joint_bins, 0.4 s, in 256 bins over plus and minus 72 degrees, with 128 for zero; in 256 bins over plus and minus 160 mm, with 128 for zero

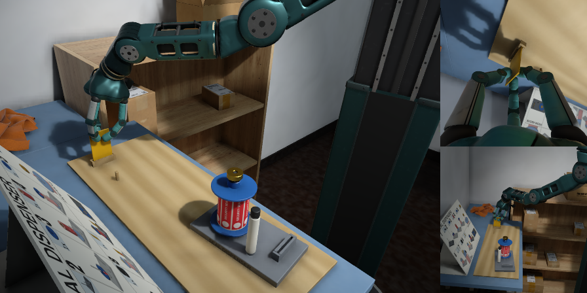R joints 59 48 37 -21 -46 -121, 409 -540 950, 30 -6 -95, 20 98 0, 8, tips 0 -13 152, 11 6 153, -11 6 153. Torso joints 799. Camera 827 84 1344, -72 -48 -51, -57 82 4

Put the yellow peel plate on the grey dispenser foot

128 128 127 128 128 128 0 128 132 126 123 126 125 133 125 126 128
